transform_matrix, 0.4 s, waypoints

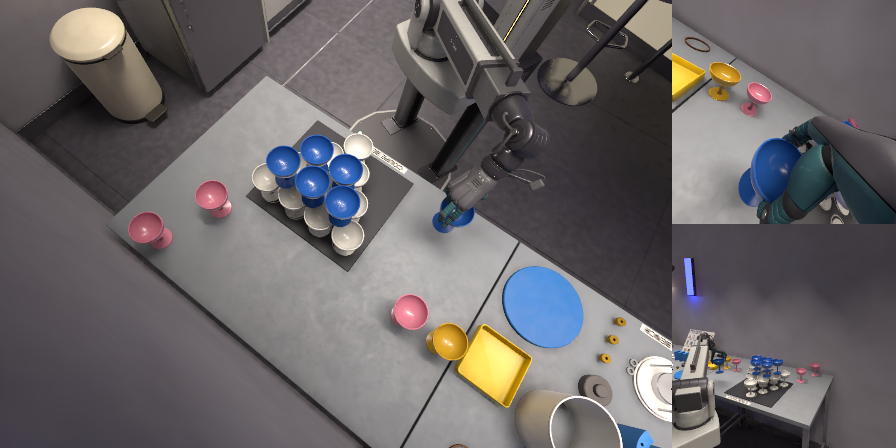R 388 520 188, 0 2 -100, 100 8 0, 81, tips 15 0 122, 24 98 121, 6 94 123, -8 28 66, -17 31 57. Base. Camera 859 621 981, -22 -27 -94, -85 52 5
matrix: -0.076 0.997 0.003 0.388 0.997 0.076 0.021 0.520 0.021 0.005 -1.000 0.188; gripper: 0.081; thumb: 0.015 0.000 0.122; index: 0.024 0.098 0.121; middle: 0.006 0.094 0.123; ring: -0.008 0.028 0.066; little: -0.017 0.031 0.057
base: 0.000 0.000 0.000

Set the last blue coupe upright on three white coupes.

matrix: 0.210 0.978 0.008 0.415 0.978 -0.210 0.014 0.427 0.015 0.004 -1.000 0.213; gripper: 0.066; thumb: 0.016 0.013 0.122; index: 0.024 0.090 0.123; middle: 0.006 0.090 0.123; ring: -0.008 0.029 0.063; little: -0.016 0.031 0.057
